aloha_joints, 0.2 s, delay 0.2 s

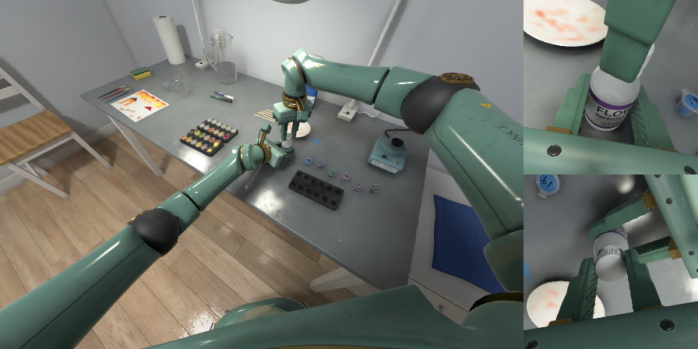R joints 100 25 -95 64 -121 101 -4, 635 -191 93, 0 0 -100, -20 98 0, 28. L joints 60 -8 -59 51 -121 25 -39, 636 -192 32, 47 -80 -39, -86 -51 0, 37. Torso joints 227. Camera 188 -14 501, 58 -11 -80, -18 -98 0
[1.050, -0.134, -1.025, 0.890, -2.119, 0.441, -0.673, 0.34, 1.742, 0.441, -1.650, 1.124, -2.118, 1.759, -0.063, 0.25, 0.227]

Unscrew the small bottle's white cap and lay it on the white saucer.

[1.047, -0.133, -1.024, 0.894, -2.109, 0.436, -0.682, 0.29, 1.790, 0.438, -1.741, 1.126, -2.015, 1.687, -0.935, 0.20, 0.226]
